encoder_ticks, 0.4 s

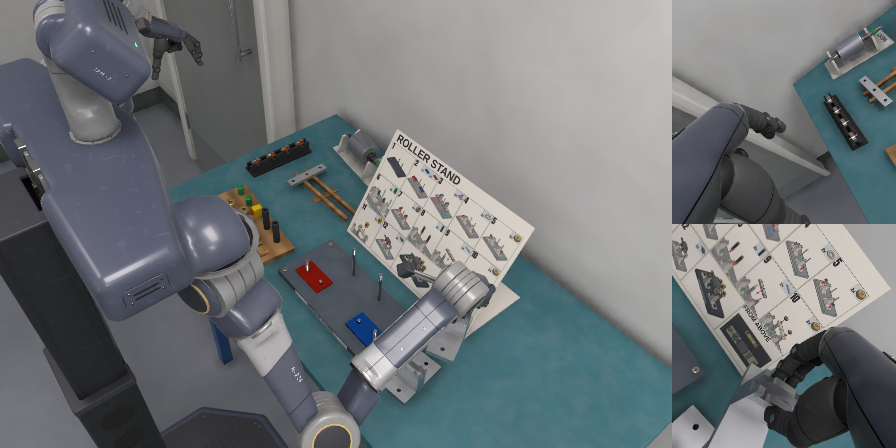R joints 71 41 -61 95 54 -78 -25, 496 -328 185, 0 0 -100, 91 42 0, 19, tips 15 29 124, 23 64 126, 7 64 125, -10 43 56, -22 41 51. L joints 102 74 -57 96 84 -88 -13, 362 518 367, 0 0 -100, -100 0 0, 96, tips 15 11 123, 23 -104 125, 6 -106 125, -10 -40 66, -22 -39 60. Torso joints 735. Base. Camera -109 -733 1130, 42 56 -71, 79 -61 0
2859,2518,1358,3123,2663,1156,1769,19,15,29,124,23,64,126,7,64,125,-10,43,56,-22,41,51,3212,2894,1404,3142,3007,1052,1903,96,15,11,123,23,-104,125,6,-106,125,-10,-40,66,-22,-39,60,735,0,0,2048

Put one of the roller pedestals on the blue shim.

2891,2509,1319,3170,2765,1092,1621,5,17,53,116,22,51,121,6,52,121,-10,42,56,-21,41,52,3213,2893,1403,3143,3007,1052,1902,96,15,12,123,23,-105,125,6,-106,125,-10,-40,65,-21,-39,59,735,0,0,2048
